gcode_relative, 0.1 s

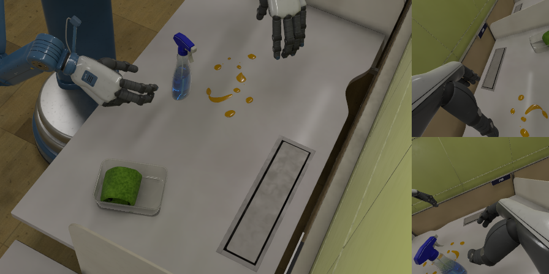R 657 89 245, -21 81 -55, 96 28 6, 81, tips 22 16 177, 33 118 178, 9 118 178, -14 57 93, -30 56 85. L 633 490 309, 0 0 -100, -100 0 0, 136, tips 21 15 175, 30 -148 177, 6 -149 178, -18 -150 173, -40 -147 146. Camera 1705 -138 1493, -53 23 -82, 30 95 7

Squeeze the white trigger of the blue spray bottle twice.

T1 G91 G1 X-8.2 Y9.9 Z-4.5 A4.1 B1.2 C1.2 S83.8
T2 G91 G1 X0.0 Y0.1 Z0.0
